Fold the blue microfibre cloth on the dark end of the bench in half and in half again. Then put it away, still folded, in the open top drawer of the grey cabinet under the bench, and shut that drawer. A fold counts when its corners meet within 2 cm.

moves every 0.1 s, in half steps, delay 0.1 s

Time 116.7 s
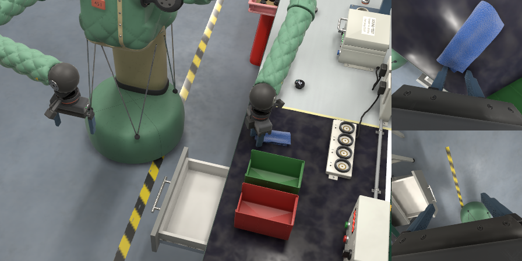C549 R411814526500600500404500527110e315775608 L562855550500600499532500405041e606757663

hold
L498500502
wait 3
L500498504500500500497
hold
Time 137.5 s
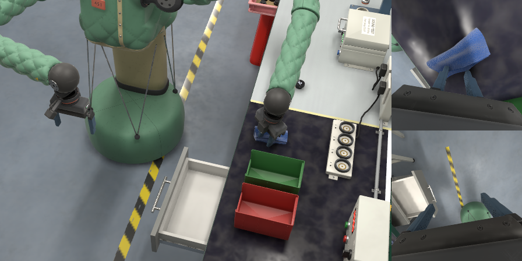C549 R411814526500600500404500527110e315775607 L570855550494599509558511419037e606758661

L500500502
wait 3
L498500504502500502500
L498500504506500504500
L500500502
L500500502
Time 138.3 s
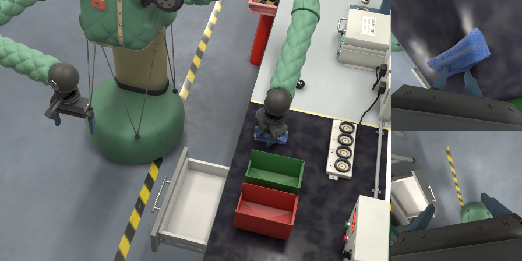C549 R411814526500600500404500527110e315775607 L570855550492599511558514419037e606760661

hold
hold
L500480504
L502464504500502500500
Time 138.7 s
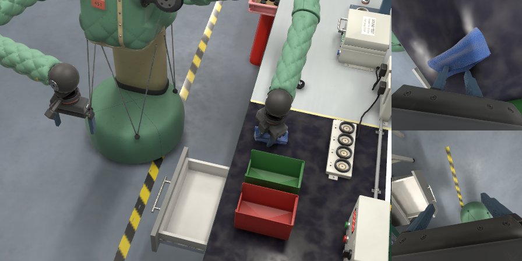C549 R411814526500600500404500527110e315775608 L570854550492599511558514420038e606759661

L504466504498512500500
L506478506496524500500
L508486506494532500500
L510486506494534498500
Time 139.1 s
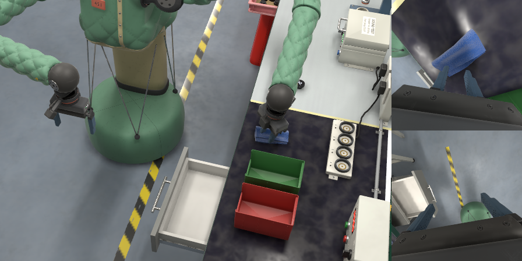C549 R411814526500600500404500527110e315775608 L571849550493599510545512412038e606757663

L512486506494534498500
L510488508494534498500
L510488508494536498500
L510488506492536498500
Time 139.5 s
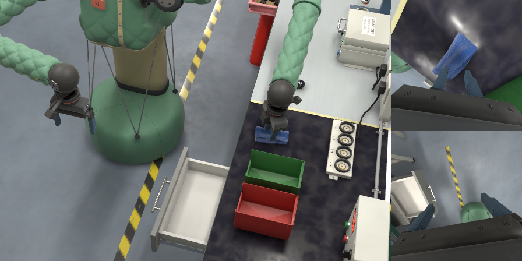C549 R411814526500600500404500527110e315775608 L574847551497600507521507403038e606756666

L510486504492534498500
L510488506494532498500
L508488506494530500500
L508490506496526500500
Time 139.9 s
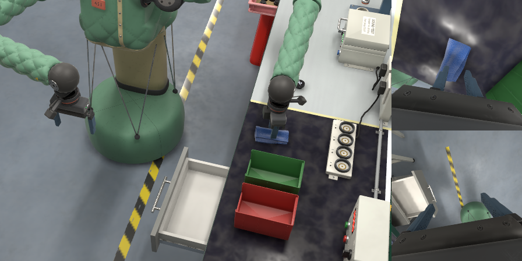C549 R411814526500600500404500527110e315775608 L576845552499600502497502400038e606754670

L506490504496518498500
L502492504498512498500
hold
L500498504500502500500
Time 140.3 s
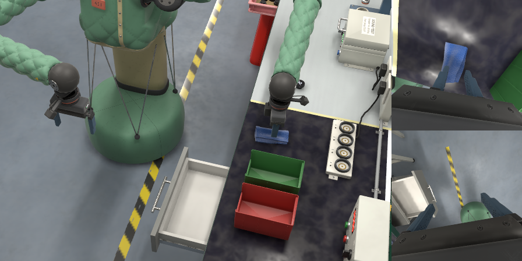C549 R411814526500600500404500527110e315775608 L577844552500600501488501401038e606754671

hold
hold
L498494502500512500512
L498496502500526500500
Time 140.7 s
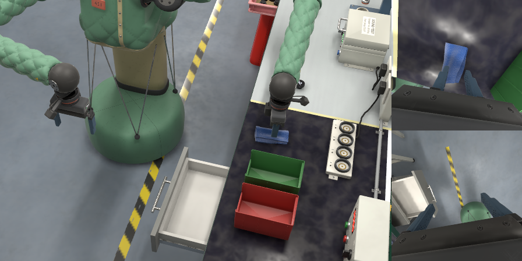C549 R411814526500600500404500527110e315775607 L577845552500600501484501401038e607754671

L498496502500534500500
L498496502500536500500
L498496502498538500500
L498496502498538500500
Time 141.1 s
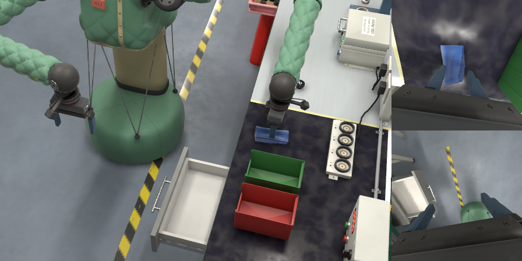C549 R411814526500600500404500527110e315775608 L577845552500600501459500409050e607756671

L498496502500538500500
L498496502500538500500
L498498502500538500500
L498496502500538500500
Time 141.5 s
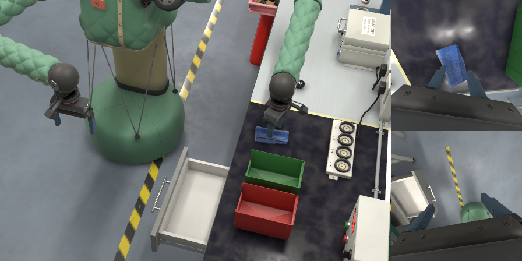C549 R411814526500600500404500527110e315775608 L577845552500600500435500424050e608758672

L498496502500538500500
L498496504500538500500
L498498504500538500500
L498496502498538500500
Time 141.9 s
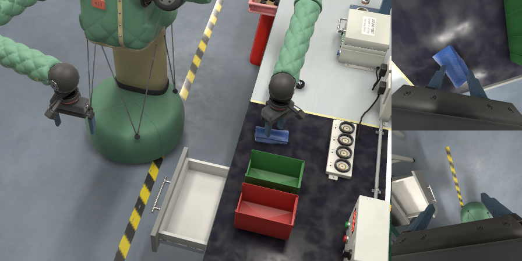C549 R411814526500600500404500527110e315775608 L576845552500600501416500445050e609759672

L498496502498538500500
L498496502500538500500
L498496502500538498500e502520484
L498496502500538498500
